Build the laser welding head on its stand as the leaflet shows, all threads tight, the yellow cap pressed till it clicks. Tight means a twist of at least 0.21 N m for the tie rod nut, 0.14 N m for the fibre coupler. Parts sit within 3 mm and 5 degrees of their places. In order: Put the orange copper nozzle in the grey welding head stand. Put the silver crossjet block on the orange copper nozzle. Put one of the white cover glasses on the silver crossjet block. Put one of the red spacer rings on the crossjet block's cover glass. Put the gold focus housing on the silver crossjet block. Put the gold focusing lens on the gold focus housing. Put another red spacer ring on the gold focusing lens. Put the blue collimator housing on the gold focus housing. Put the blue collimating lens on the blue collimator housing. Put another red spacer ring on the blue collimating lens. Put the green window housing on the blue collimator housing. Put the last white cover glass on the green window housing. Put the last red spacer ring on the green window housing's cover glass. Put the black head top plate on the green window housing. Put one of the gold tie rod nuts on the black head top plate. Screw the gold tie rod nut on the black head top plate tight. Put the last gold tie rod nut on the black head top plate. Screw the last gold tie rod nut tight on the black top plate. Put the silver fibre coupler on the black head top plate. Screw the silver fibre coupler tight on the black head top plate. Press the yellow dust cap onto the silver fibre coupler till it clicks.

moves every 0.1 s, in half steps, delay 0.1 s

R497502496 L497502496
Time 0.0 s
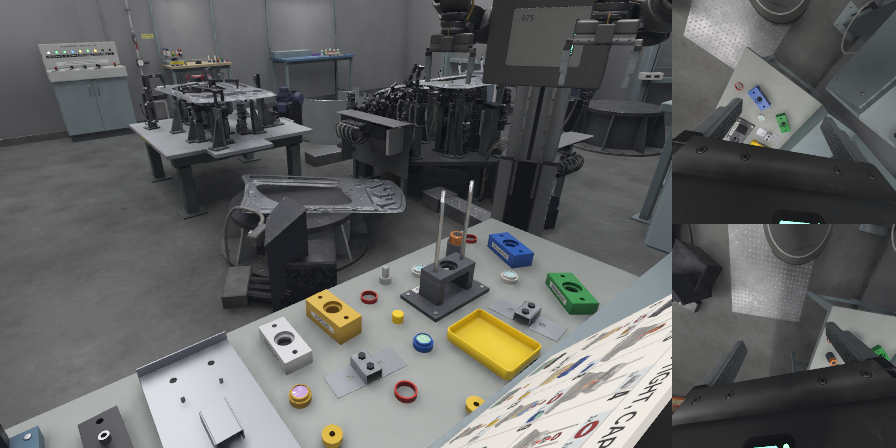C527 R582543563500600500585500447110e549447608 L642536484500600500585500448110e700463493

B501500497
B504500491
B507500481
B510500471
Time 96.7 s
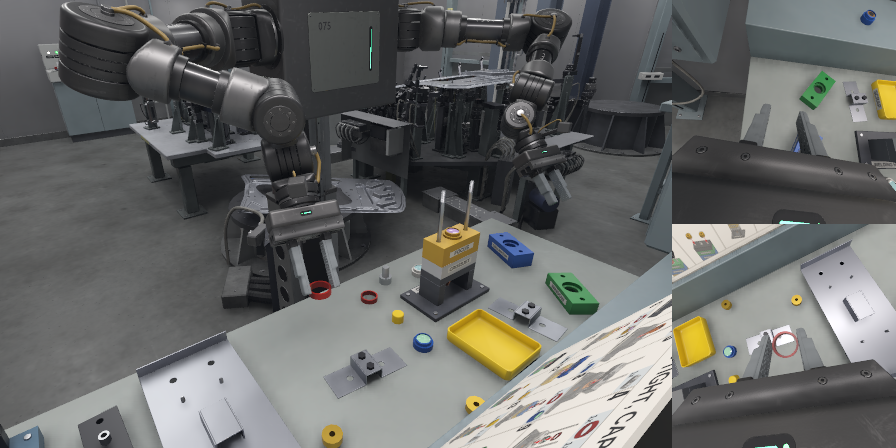C527 R497591380525579444409501459035e437505395 L628596462532571437411500454037e645513552

R583486593500486502500e611478493
R581490595500486502500e622464507
R579494594500486502500e631454520
R576494592500488502500e636454535
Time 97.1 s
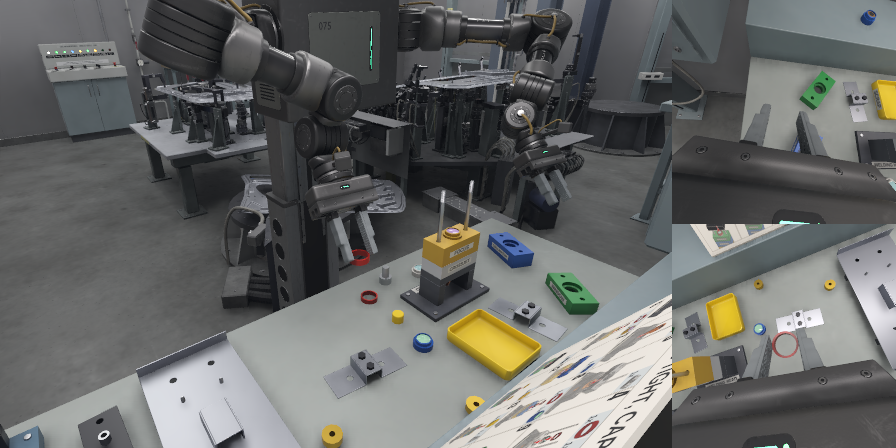C527 R512588395530579446413501452035e461500395 L628596462533571437411500454037e645514552

R579492594500488500500e635452551
R577494594500486500500e626460566
R577494594500486500500e616460578
R574494591500486502500e591474573
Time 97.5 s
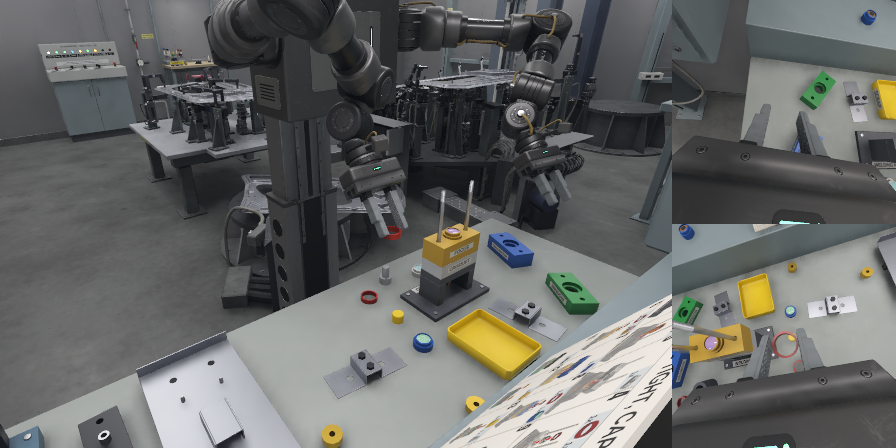C527 R529587417536579450418500442035e504486415 L628596462532571437411500454037e645513552

R573496585500488502500e568488559
R571498575500488500500
R565502546502490500500
R560508514502492500500
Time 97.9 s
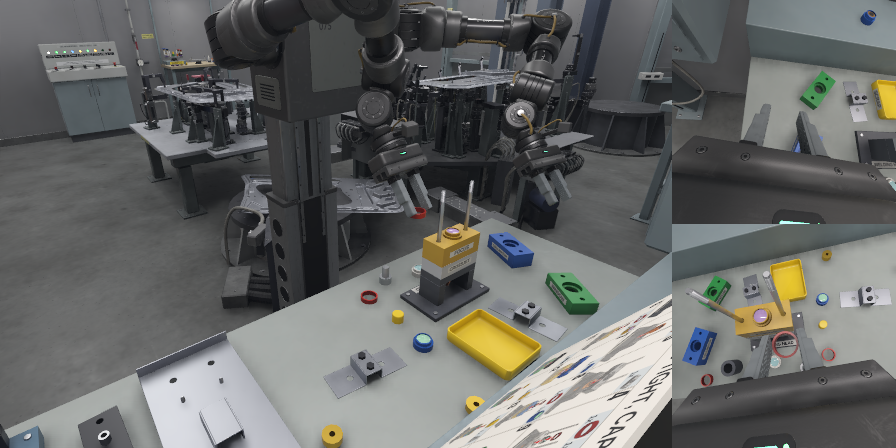C527 R542585432539579453423500436035e517485427 L628596462532571437411500454037e645513552

R555514480
R551518459
R542518455e447532442
R531518463e453528451
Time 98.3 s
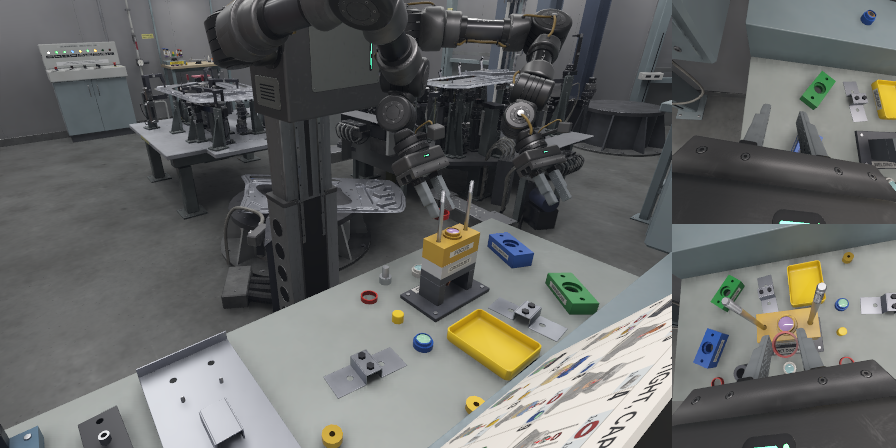C527 R554588430540579455425500434035e515489424 L628596462532571437411500454037e645513552

R518512478e464516465
Re472508473
hold
hold
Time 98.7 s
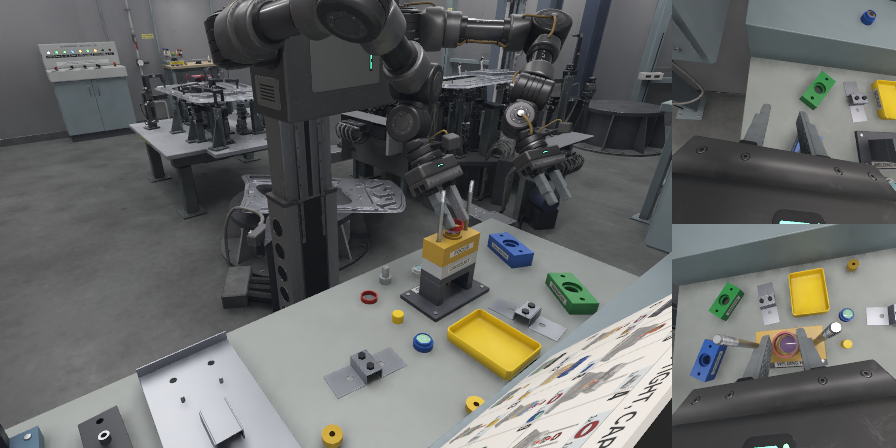C527 R558590425541579455425500433035e512492420 L628596462532571437411500454037e645513552

R502502500
hold
hold
hold
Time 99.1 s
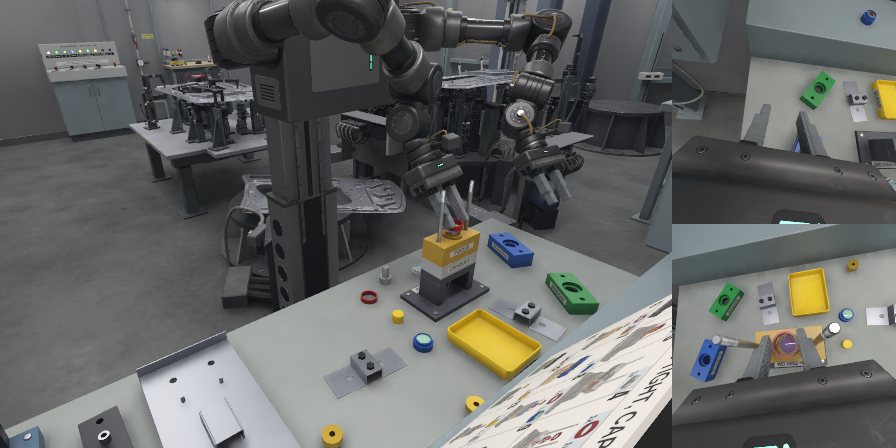C527 R558590424541579455425500433035e512492419 L628596462532571437411500454037e645513552

R503500504498500500500
R500504502
R500508500
R500512500
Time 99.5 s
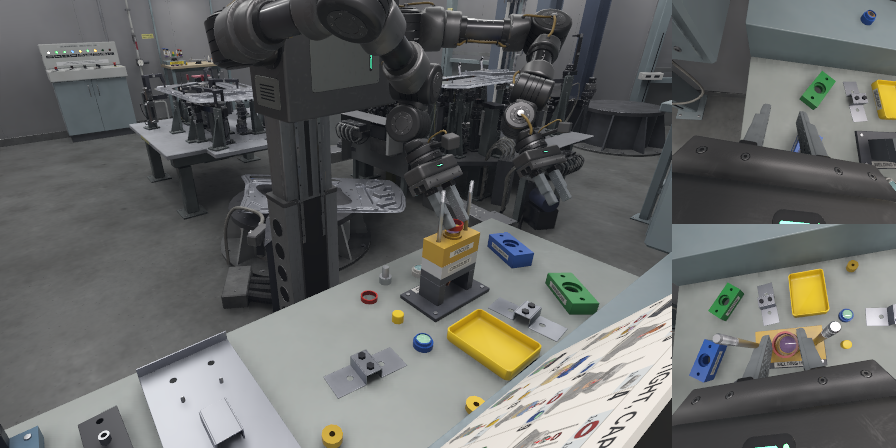C527 R558590425541579454425500433035e512492420 L628596462532571437411500454037e645513552

R500514500
R500514502
R500512502
R500510502
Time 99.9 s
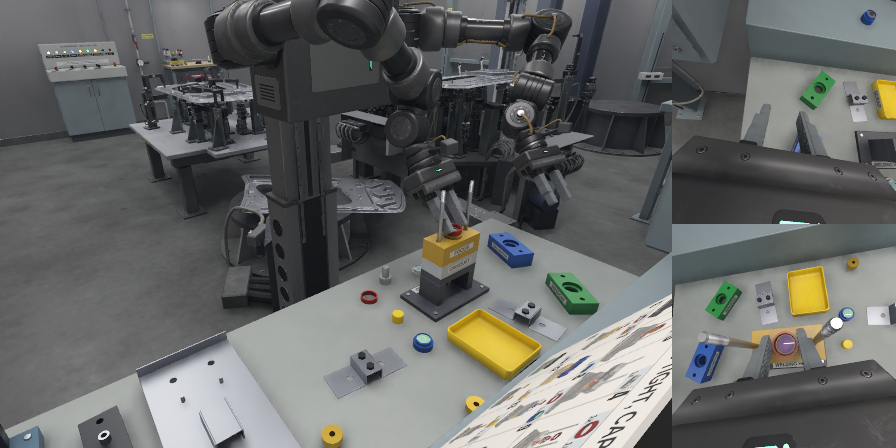C527 R558593424541579454425500433035e512494419 L628596462532571437411500454037e645513552

hold
hold
R503504504500500500515
R503504504500500500506
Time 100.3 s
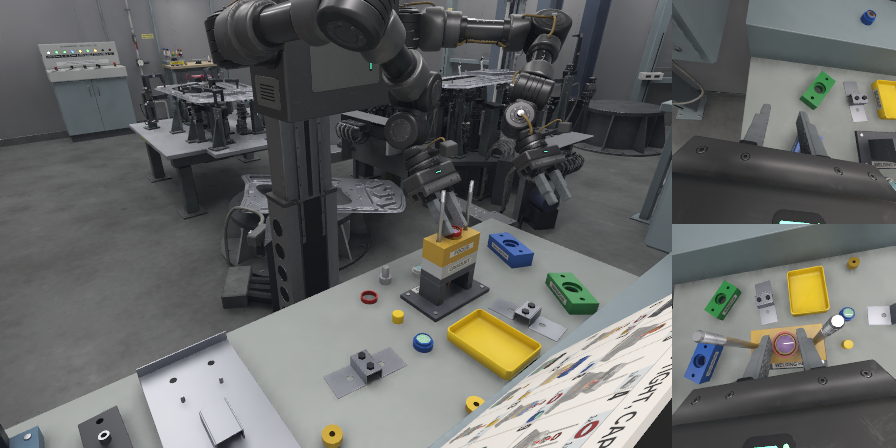C527 R558593424541579454425500433035e512495419 L628596462532571437411500454037e645513552

hold
hold
R498502498
hold
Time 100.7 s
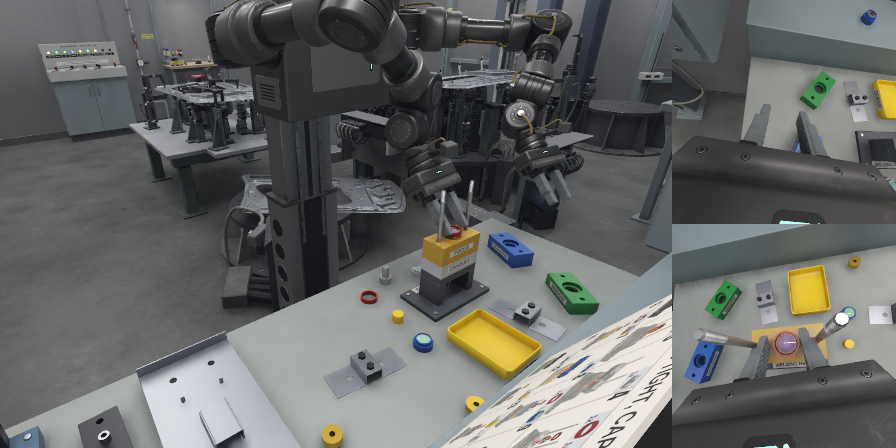C527 R558593424541579454425500433041e512495419 L628596462532571437411500454037e645513552

R502500502
hold
hold
hold
hold
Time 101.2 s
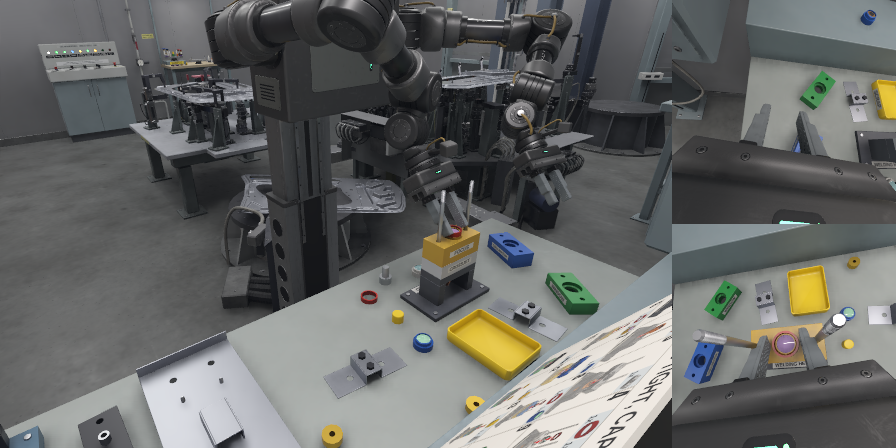C527 R558593424541579454425500433041e512495419 L628596462532571437411500454037e645513552

hold
R490484512 L487518505498506498539
R479468527 L467534509495512497500
R467458538 L448552515491518498500
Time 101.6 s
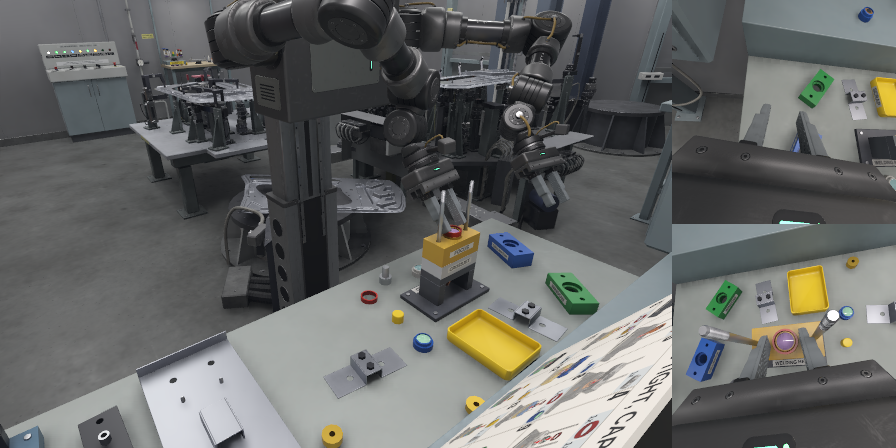C527 R556591426541579454425500433041e512494420 L626598462531570436410500456042e645515552

R461460539 L434564518489522498500
R455474522 L430570519489524496500e483594506
R447492499498498500500e472478481 L432566516489524496500e476596503
R432506467498498498500e445494454 L447554511489520498500e477576497
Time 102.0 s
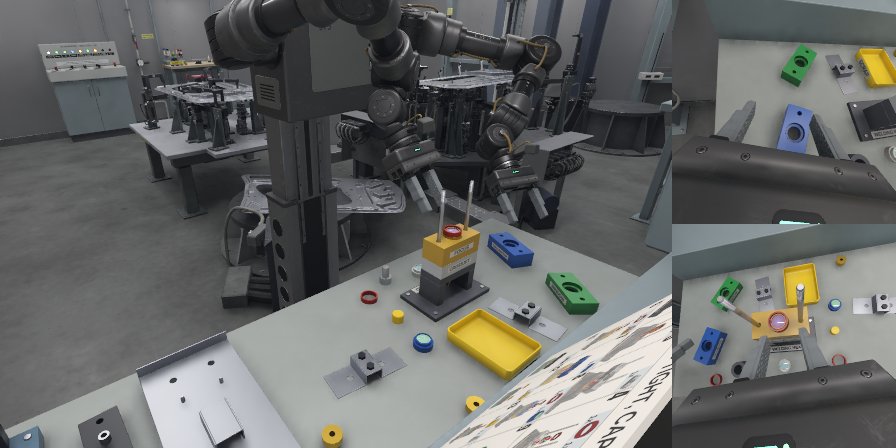C527 R547584431541578454426500433041e514486424 L612610466522565428404500471076e644530556

R421512445498498498500e410512423 L461540508492514500500
R416516432498496498500e366528395 L478524504
R416518432498496498500e318546381 Le490522490
R423516432497496496500e267564383 L500504500
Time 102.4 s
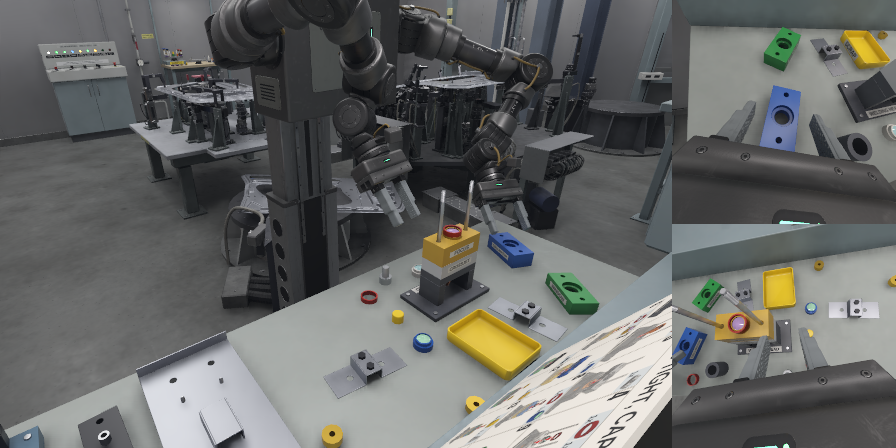C527 R531586419544577454427500431041e502487413 L605617467517562423402500479076e641541558

R433514432497496496500e227580404
R436512428497496496500e195592437
R435510424497496496500e196590484
R435510415495496497500 L500502502500502500500
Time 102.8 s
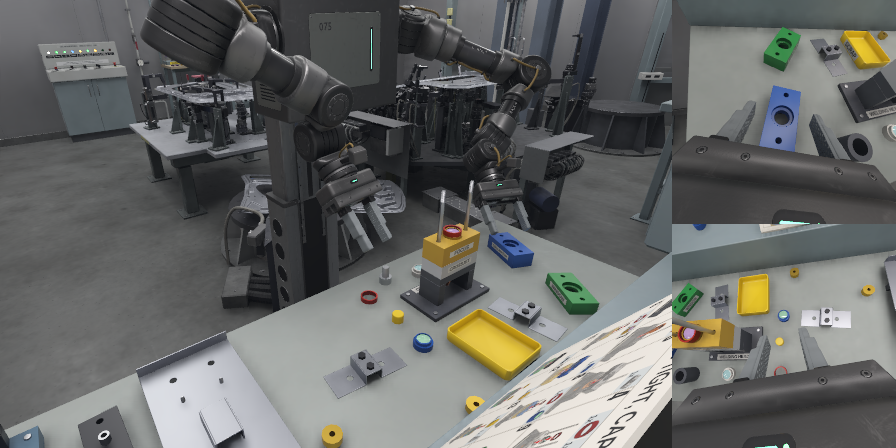C527 R516590403546576454429500430041e458499395 L605617467517562423402500479076e640542560

R440512408495496497500
R447512403495496495500
R452512398497496495500e367522550
R456510395497496495500
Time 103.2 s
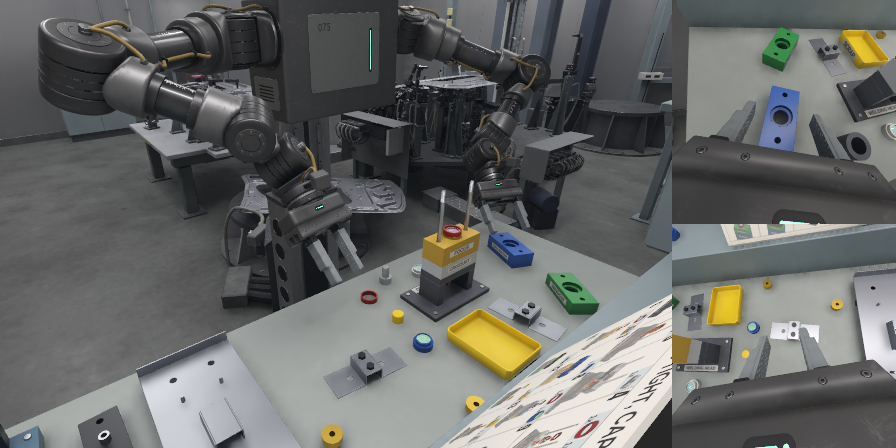C527 R502593383549573452430499428041e418511399 L605617467516562423402500479076e640542560

R463508400497496495500
R471508418
R479504439498498498500
R491502465498498498500
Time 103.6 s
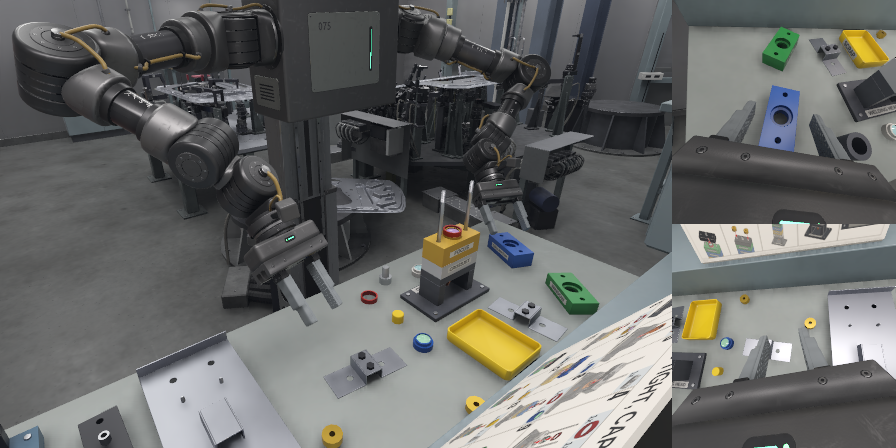C527 R494595363552571452432500427041e406513405 L605617467516562423402500479076e640542560

hold
R504500499
hold
hold
hold
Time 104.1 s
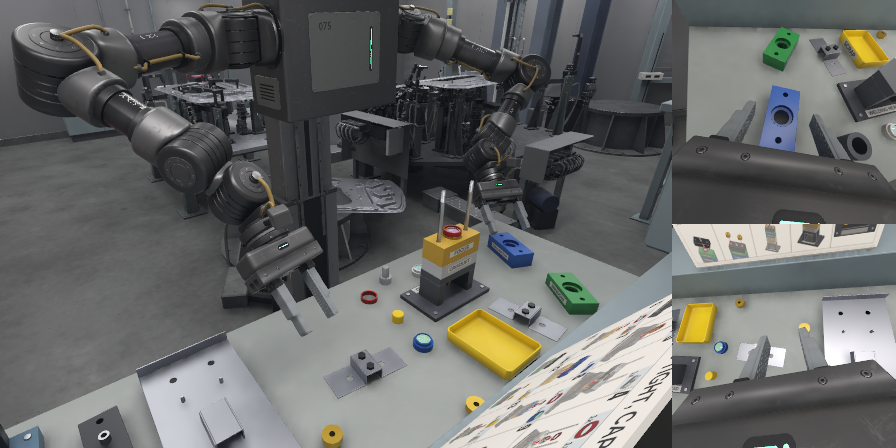C527 R493595360552570452433500426041e405513405 L605617467516562423402500479076e640542560

hold
hold
R504502501
hold
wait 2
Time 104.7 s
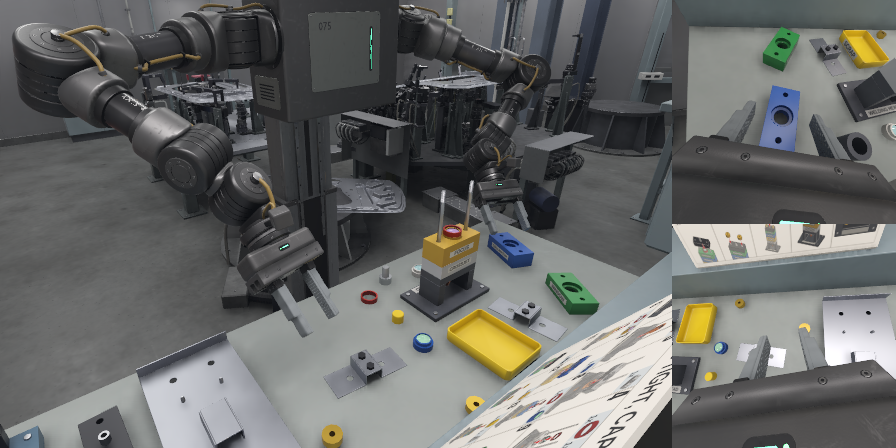C527 R494595359552570452433500426041e405513405 L605617467516562423402500479076e640542560

L503516493
L504530489
L503538493
L504542499
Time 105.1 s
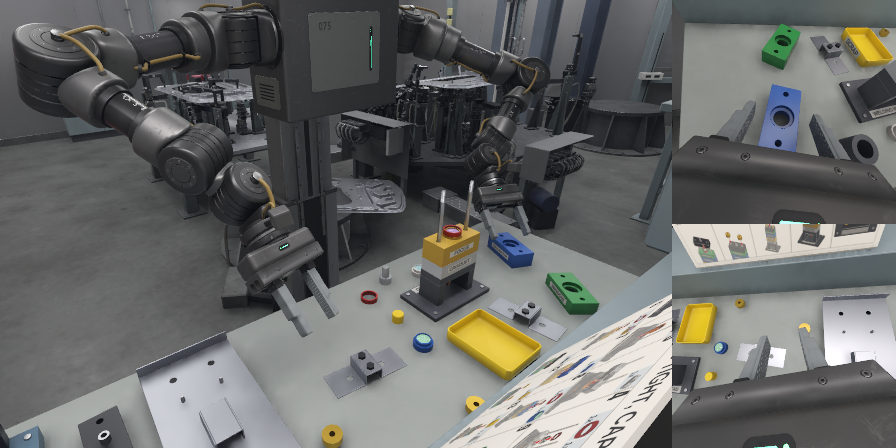C527 R494595359552570452433500426041e405513405 L605620465516562423402500479076e640543558

L502538500
L500532502
L500520502
L500510502
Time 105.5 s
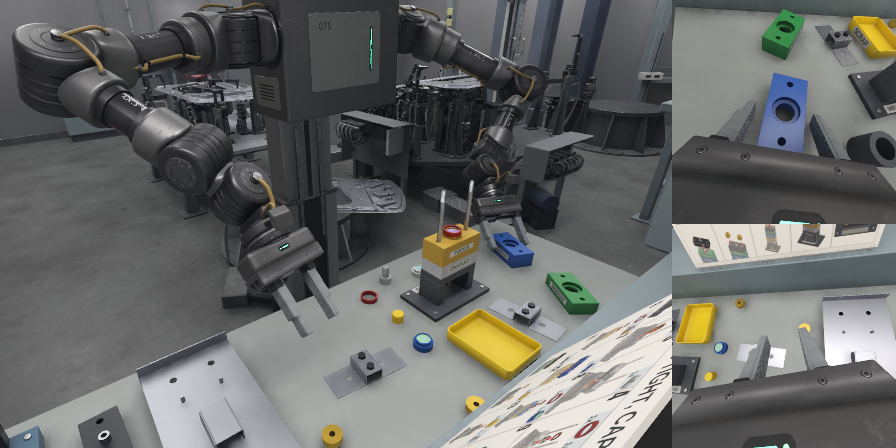C527 R494595359552570452433500426041e405513405 L605627465516562423402500479076e637548557

hold
hold
L502504502500500500466
hold
hold
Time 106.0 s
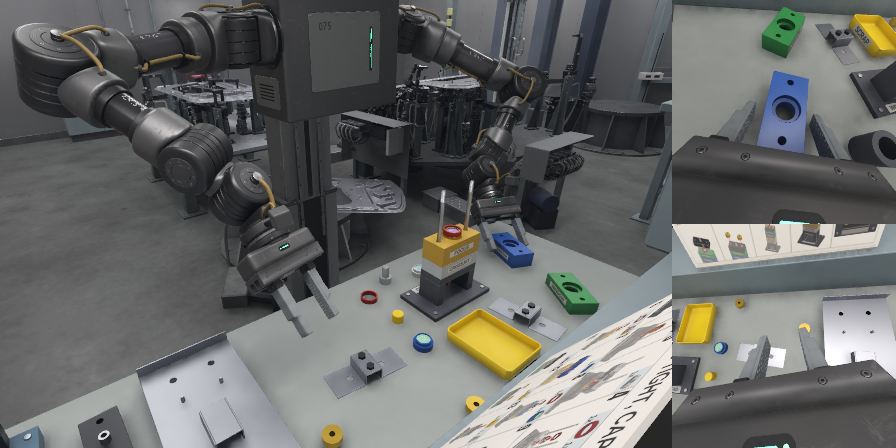C527 R494595359552570452433500426041e405513405 L605628465516562423402500479076e637549556

L500502500
hold
hold
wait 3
L502488500
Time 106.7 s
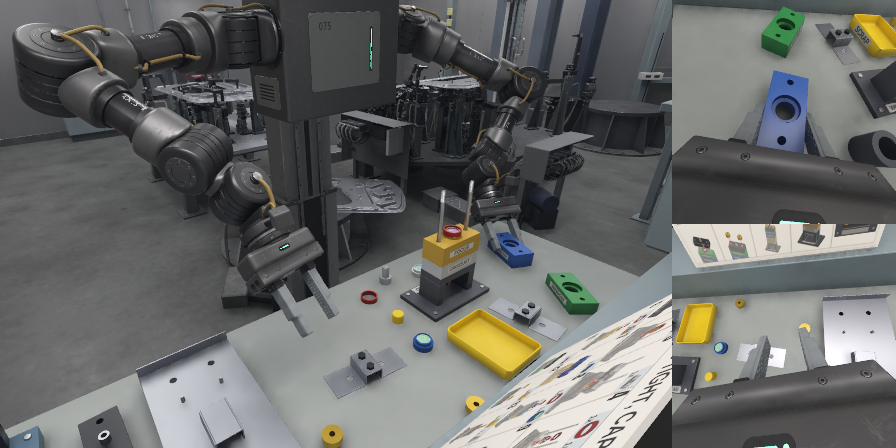C527 R494595359552570452433500426041e405513405 L605628465516562423402500479052e637549556

L502472498
L498454490498506498500e510470481
L493448487498510498500e512464477
L495456485498510500500
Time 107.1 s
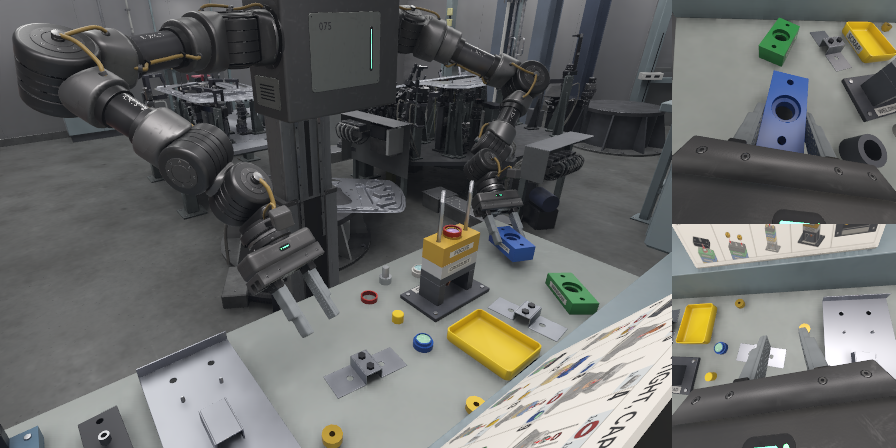C527 R494595359552570452433500426041e405513405 L604621463514562423402500482052e639545556

L496472489500508500500
L499486494500506500500
L502496500498502500500
hold
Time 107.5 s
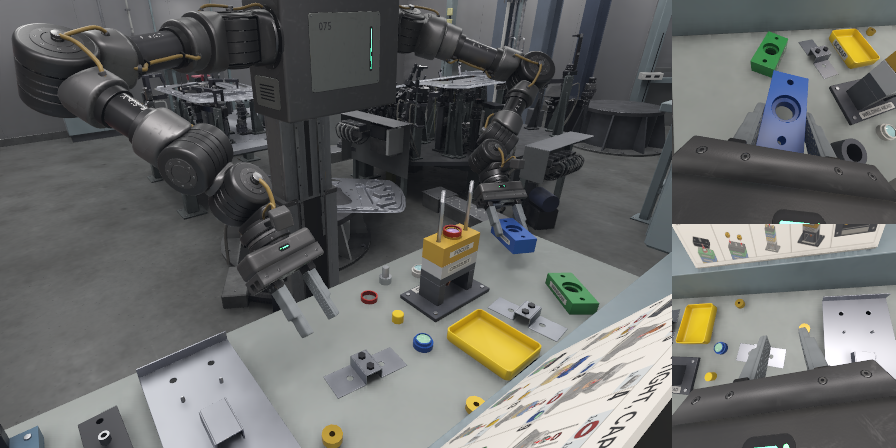C527 R494595359552570452433500426041e405513405 L603616461510562422401500487052e641539556

L500500502
L500498498498502500500
L495484485498508500500
L492468469500514500500
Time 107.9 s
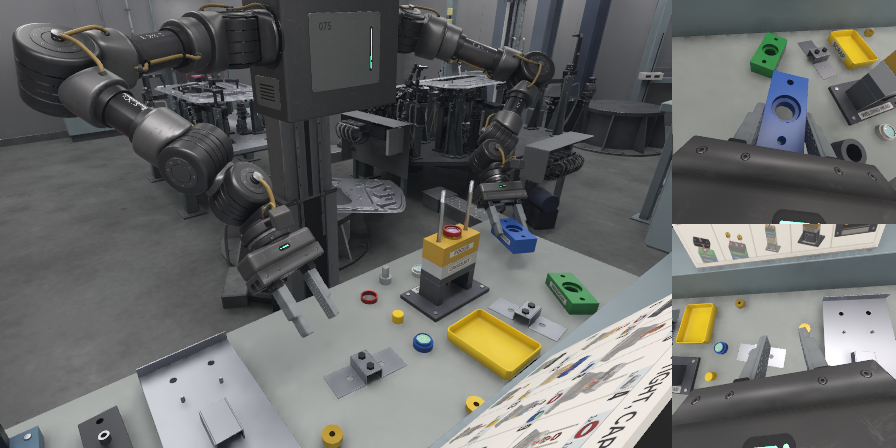C527 R494595359552570452433500426041e405513405 L603615461509562422401500488052e641540556

L487446448500522500500
L482432434500530500500
L476418425498534500500e498424421
L468416425498534500500
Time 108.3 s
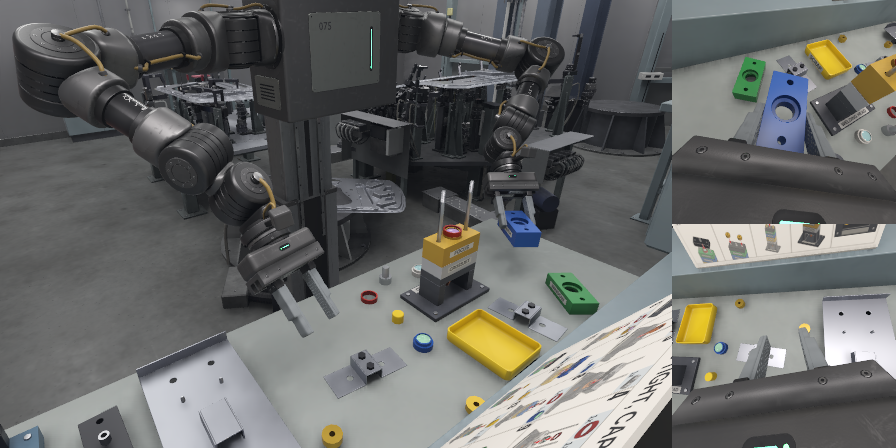C527 R494595359552570452433500426041e405513405 L600603449495562422400500507052e642530549

L464416426500536498500
L461418429500536500500
L455418432498536500500
L448420435498536500500
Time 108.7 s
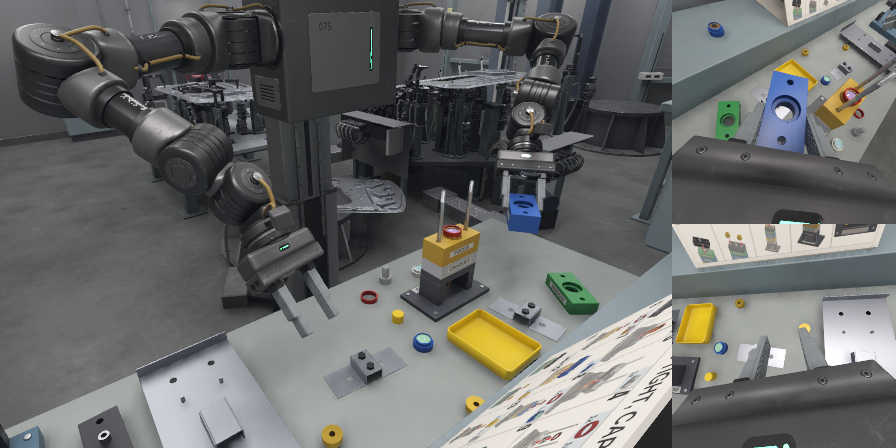C527 R494595359552570452433500426041e405513405 L591586433474562426405500532052e641516536

L436422440498536500500e457440411
L429424443498536500500
L425430454500536498500
L426434466500536500500
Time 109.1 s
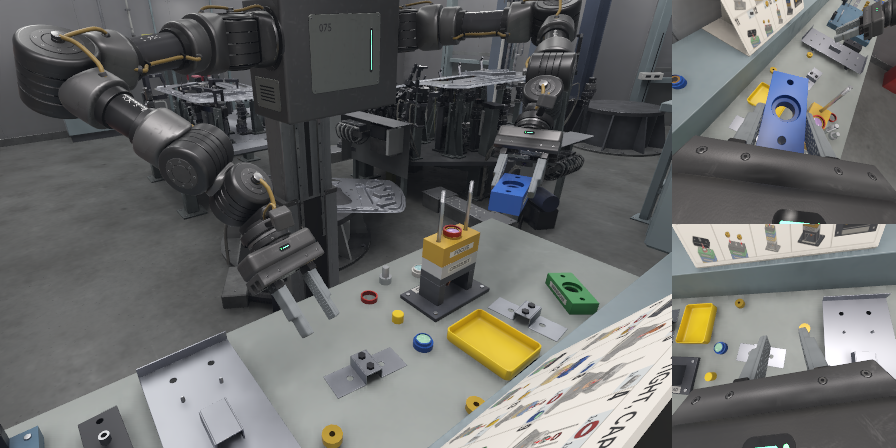C527 R494595359552570452433500426041e405513405 L578570420456562435417500556052e635504523

L430448490498534500500
L440464515498530500500
L449482539498526500500
L458498554498522500500
